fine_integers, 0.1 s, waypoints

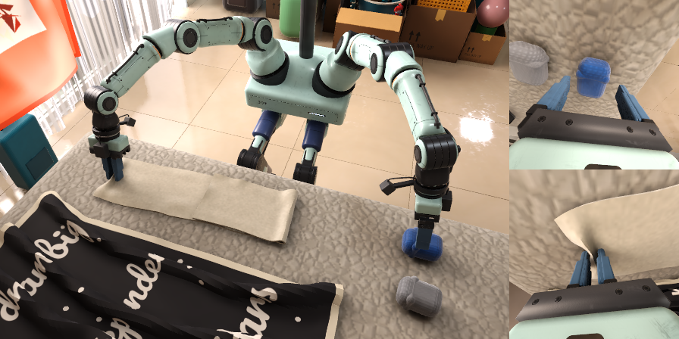R 554 -377 578, 25 6 -97, -7 100 4, 16. L 503 446 635, 8 19 -98, -100 0 -8, 85. Camera 1129 247 1380, -65 -23 -72, -33 94 0
55360,-37683,57753,-882,28799,702,1642,50302,44641,63468,-20909,20707,1142,8470

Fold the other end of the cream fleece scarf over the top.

55297,-37497,57348,-754,28834,594,1230,50322,44593,63515,-20903,20703,1222,8470
